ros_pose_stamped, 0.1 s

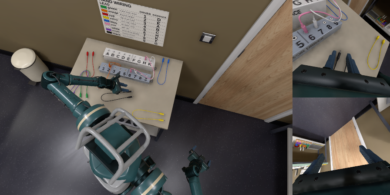R 410 -329 99, 71 0 -71, 0 100 0, 110. L 358 344 78, 60 -37 -71, -43 -90 10, 32. Base. Camera 63 -134 1344, 26 24 -93, 74 -68 3
right_pose: {position: {x: 0.4101, y: -0.3292, z: 0.0990}, orientation: {x: -0.002, y: 0.924, z: 0.000, w: 0.383}}
right_gripper: {position: 0.1100}
left_pose: {position: {x: 0.3583, y: 0.3442, z: 0.0777}, orientation: {x: 0.905, y: -0.185, z: 0.359, w: 0.129}}
left_gripper: {position: 0.0325}
base: {forward: 0.0000, left: 0.0000, turn_left: 0.000}

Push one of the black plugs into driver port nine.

right_pose: {position: {x: 0.4099, y: -0.3292, z: 0.0985}, orientation: {x: -0.002, y: 0.924, z: 0.001, w: 0.383}}
left_pose: {position: {x: 0.3577, y: 0.3430, z: 0.0757}, orientation: {x: 0.898, y: -0.217, z: 0.363, w: 0.120}}
base: {forward: -0.0001, left: 0.0002, turn_left: 0.000}
